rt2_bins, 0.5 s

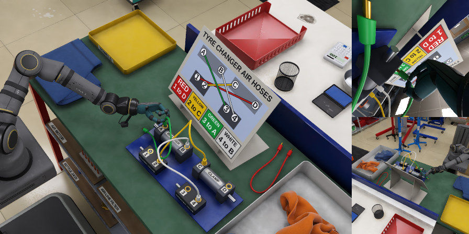R 577 -229 108, 12 -99 -3, 99 12 -1, 0, tips 14 32 91, 15 46 92, 6 37 53. Base. Camera 0 -925 1315, 40 45 -80, 78 -63 4

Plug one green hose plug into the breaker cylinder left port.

0 128 127 123 148 130 128 255 128 128 128 129 127 128 128 128 128 128 128 128
